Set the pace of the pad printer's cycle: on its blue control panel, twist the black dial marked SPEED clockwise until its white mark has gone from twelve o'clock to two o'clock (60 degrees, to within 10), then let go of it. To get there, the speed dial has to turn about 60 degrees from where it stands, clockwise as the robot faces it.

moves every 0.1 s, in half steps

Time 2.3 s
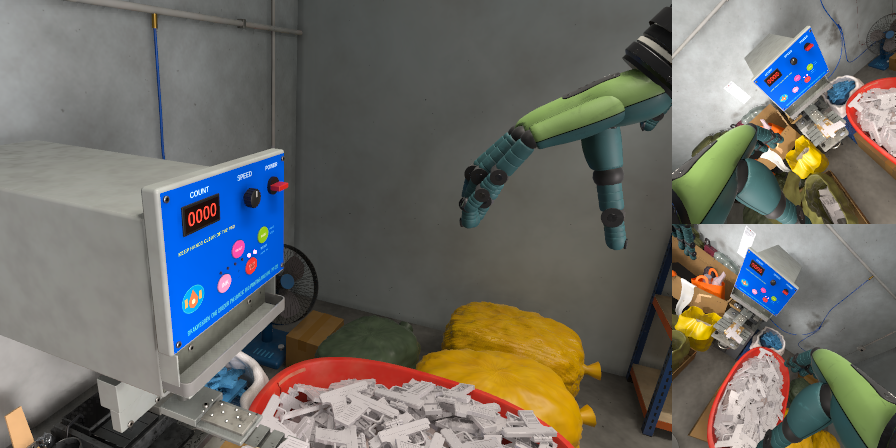C521 R624516403500600500412500547096t515488623i521606624m504606625r487607622l472604602e700524425 L548533346500600500588500453096t515512623i521394624m504394625r487393622l472396602e575525258

Lr500501500
L495504510502502506500t500494501i500506501m500506500r500506500l500504502
L487508525502504514500t500489501i500511501m500512500r500512500l500509504
L476514543505504522500t500492501i500512501m500512500r500512500
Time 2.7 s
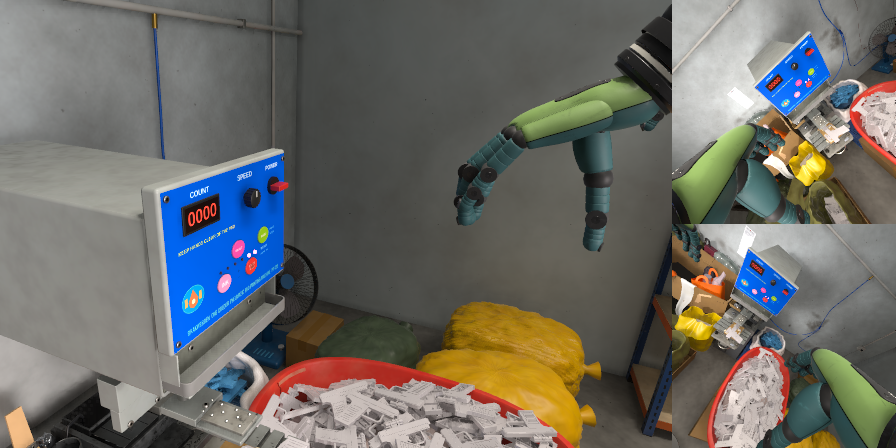C521 R624516403500600500412500547096t515488623i521606624m504606625r487607622l472604602e700524426 L546534349493600501587507451086t515504624i521403626m504402625r487402622l472402605e575525259

L467520561505506530500t500494500i500505500m500505500r500505500
L462522566506508534500t500499500i500499500r500503500l501503502
L460522567507508536500t500490501i500504500m500502500r500502500
L458524568509508535500t500497500i500502500
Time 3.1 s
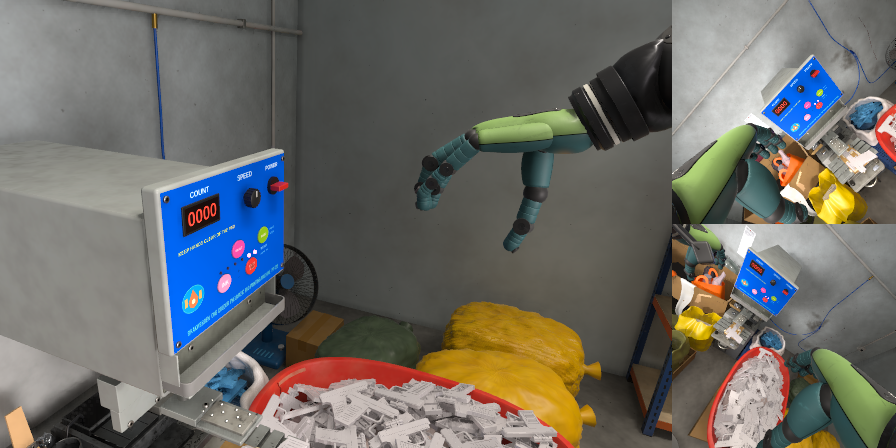C521 R624516403500600500412500547096t515488623i521606624m504606625r487607622l472604602e700524425 L536539364468595506580530448076t515498625i521408626m504406625r488407622l472406607e573523264

L458528572509508535500t500492501i500504501
L455526571507508536500t500484500i500508501m500505500
L453522563508508537500t500502500i500500499m500501500
L452522559509510537500
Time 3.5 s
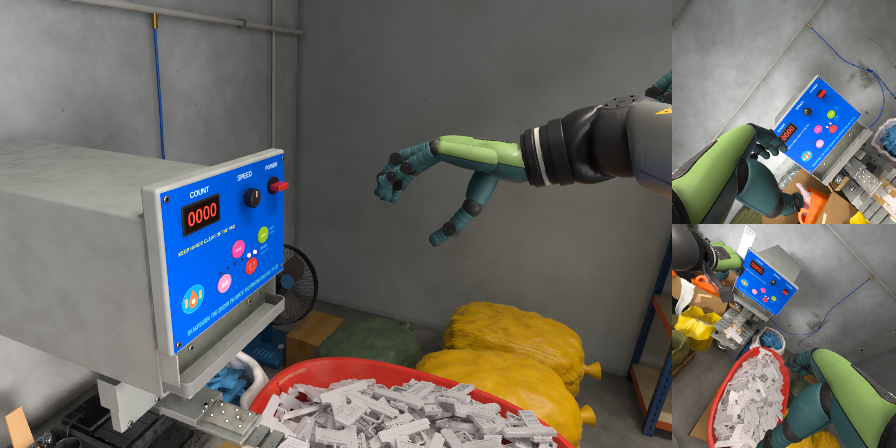C521 R624516403500600500412500547096t515488623i521606624m504606625r487607622l472604602e700524425 L525543379445582514565553445065t515490625i521412626m504410625r488407622l473406608e571521272

L452522561509510535500t500511499i500495499m500498500
L453522563509508535500
L451526566507508536500
L449528566507508536500
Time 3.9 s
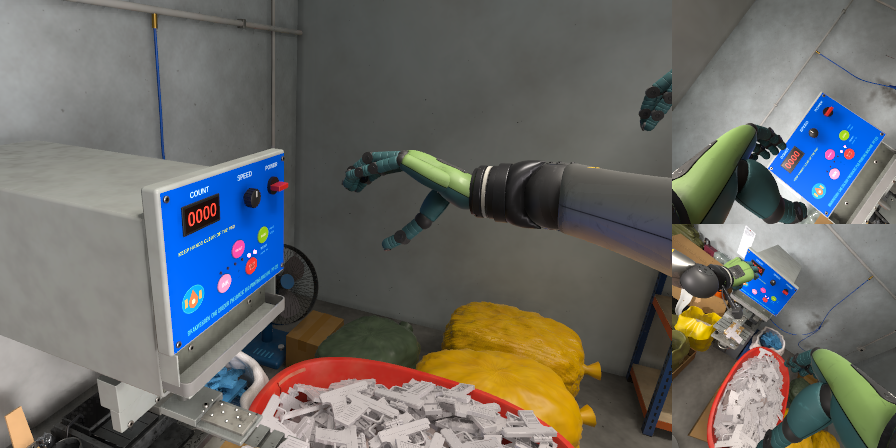C521 R624516403500600500412500547096t515488623i521606624m504606625r487607622l472604602e700524425 L514548394427564522545570445075t515498624i521408625m504408625r488408622l473406608e565523282

L449526566509508535500e456534560
L451524564509508535500e444552555
L449522558507508536500e452554553
L446520557508508537500e463544556
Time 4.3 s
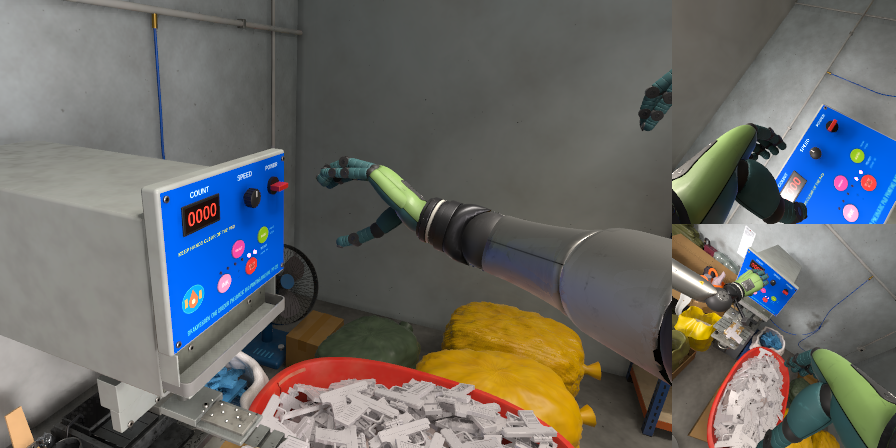C521 R624516403500600500412500547096t515488623i521606624m504606625r487607622l472604602e700524425 L502552408414541529521582447075t515498624i521408625m504408625r488408622l473406608e555532295

L445516557509508537500e470540560
L442518556509508535500e475542562
L438520555507508536500e477546566
L440518550506508534500e482544564
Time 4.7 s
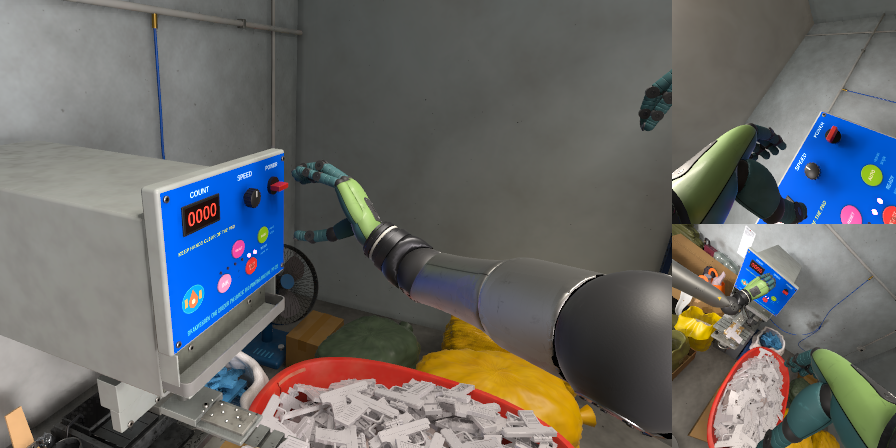C521 R624516403500600500412500547096t515488623i521606624m504606625r487607622l472604602e700524425 L489555420408516536496587451075t515498624i521408625m504408625r488408622l473406608e549541309

L448512541505508530500
L459506530505506522500
L470504518505504515500
L483502507503502510500
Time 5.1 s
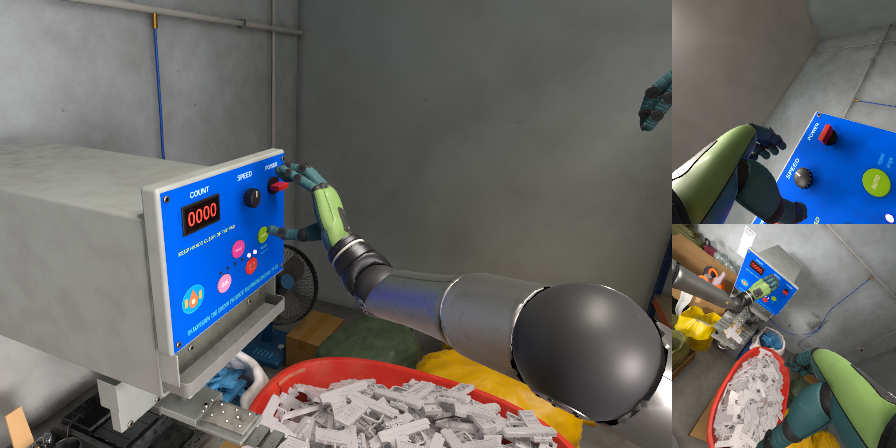C521 R624516403500600500412500547096t515488623i521606624m504606625r487607622l472604602e700524425 L481557426408501540480587454075t515498624i521408625m504408625r488408622l473406608e547548319

L494500502
hold
hold
L496500501t500499500i500501500m500501500
L482500508t500494500i500507500m500506500r500506500l500505502
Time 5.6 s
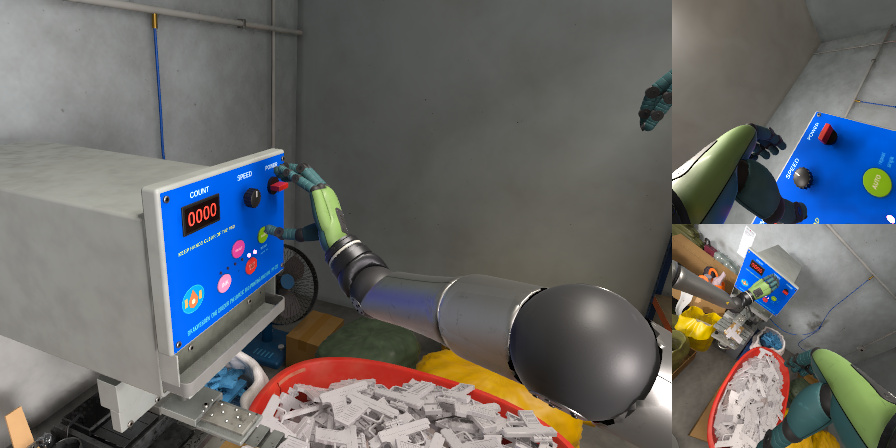C521 R624516403500600500412500547096t515488623i521606624m504606625r487607622l472604602e700524426 L480556426408500540480587454075t515498624i521408625m504408625r488408622l473406608e547549320

L466500517t500488500i500512500m500512500r500512500l500511502
L460500519t500488500i500513500m500512500r500512500l500512501
L461500516t500489500i500512500m500512500r500512500l500511500
L470500511t500490500i500512500m500512500r500512500l500509499
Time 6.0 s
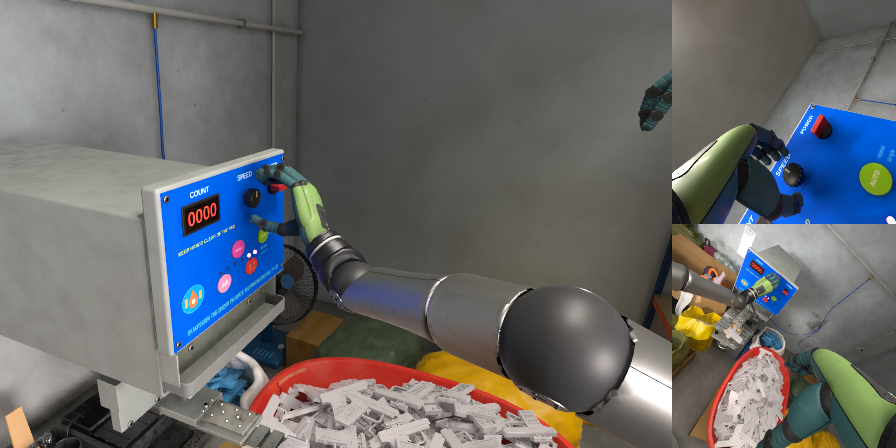C521 R624516403500600500412500547096t515488623i521606624m504606625r487607622l472604602e700524425 L472556430408500540480587454049t515486624i521423625m504421625r488421622l473420609e547552326

L480502508t500491500i500512500m500512500r500512500l500511500
Lt500491500i500512500m500512500r500512500l500511500
Lt500490500i500505500m500505500r500505500l500505500
L499500498t500491500i500499500m500505500r500505500l500505500
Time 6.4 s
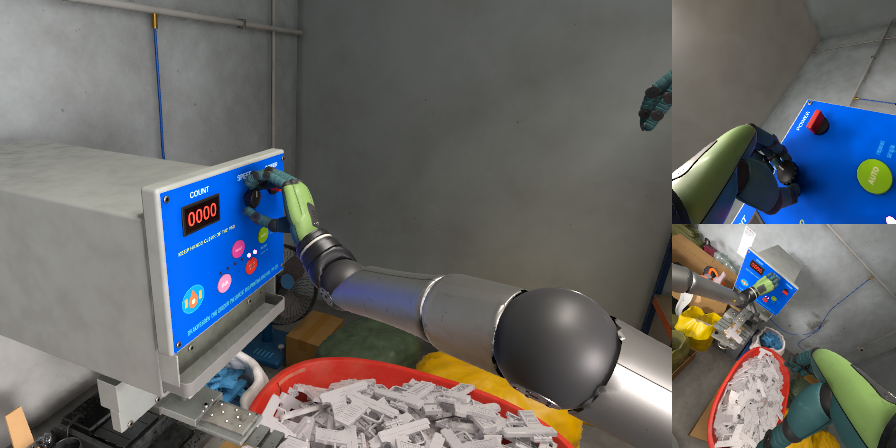C521 R624516403500600500412500547096t515488623i521606624m504606625r487607622l472604602e700524425 L470556431409500540480587454026t515475625i521434626m504435626r488435622l473432609e548554328

Lt500495498i500505498m500501499r500505500l500506500
Lt501484494i499514496m500505498
Lt502476490i499519494m500507496
Lt502479493i499516495m500506497
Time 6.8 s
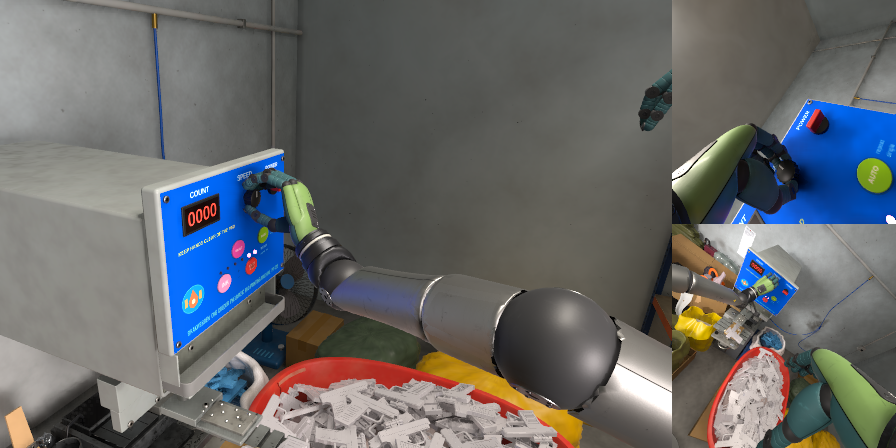C521 R624516403500600500412500547096t515488623i521606624m504606625r487607622l472604602e700524425 L470556431408500540480587454022t515471623i521434625m504436625r488439622l473438609e547554328

L500500500498498501500i499516495
L502500499487498506500i499517495
L502500499474500512500
L502500499455500518500t502479492
